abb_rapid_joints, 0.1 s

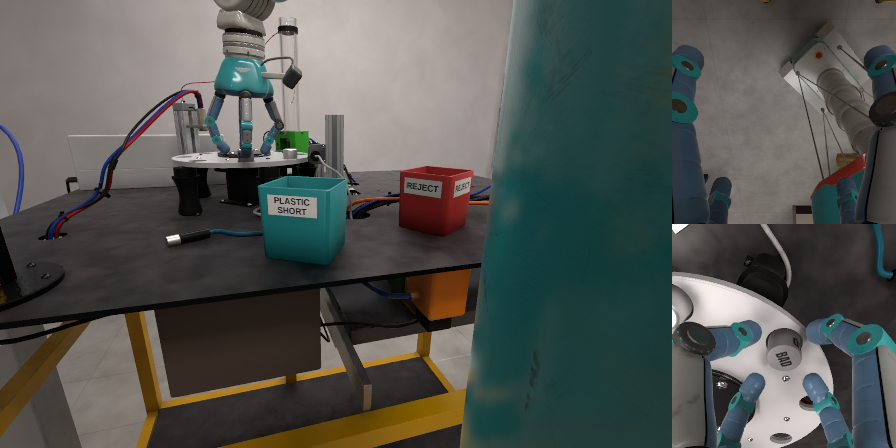R joints -60 147 45 70 -48 69 138, 511 -466 115, 10 0 -100, 67 74 7, 46, tips 0 -30 123, 29 0 123, 0 30 123, -30 0 123. L joints 115 27 -69 75 -67 102 -14, 419 -8 248, 0 0 -100, 0 -100 0, 126, tips 0 73 123, 73 0 123, 0 -73 123, -73 0 123. Torso joints 459. Camera 123 -81 148, 48 -83 -30, -87 -50 0
T_ROB_R: MoveAbsJ [-59.8,146.7,44.8,70.2,-48.0,68.7,137.8], vmax, fine, tool0;
T_ROB_R: g_MoveTo 46.0;
T_ROB_R: Set_thumb [0.0,-29.7,122.8];
T_ROB_R: Set_index [29.5,0.0,123.3];
T_ROB_R: Set_middle [0.0,29.7,123.1];
T_ROB_R: Set_ring [-29.7,0.0,123.2];
T_ROB_L: MoveAbsJ [114.9,26.9,-69.2,74.5,-66.8,102.1,-14.0], vmax, fine, tool0;
T_ROB_L: g_MoveTo 126.1;
T_ROB_L: Set_thumb [0.0,72.7,123.1];
T_ROB_L: Set_index [72.8,0.0,123.1];
T_ROB_L: Set_middle [0.0,-72.8,123.1];
T_ROB_L: Set_ring [-72.8,0.0,123.1];
Set_torso [459.4];

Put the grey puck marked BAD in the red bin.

T_ROB_R: MoveAbsJ [-59.9,146.6,44.6,70.6,-48.0,68.3,138.0], vmax, fine, tool0;
T_ROB_R: g_MoveTo 40.1;
T_ROB_R: Set_thumb [0.0,-26.7,122.8];
T_ROB_R: Set_index [25.5,0.0,122.8];
T_ROB_R: Set_middle [0.0,25.7,122.6];
T_ROB_R: Set_ring [-25.7,0.0,122.7];
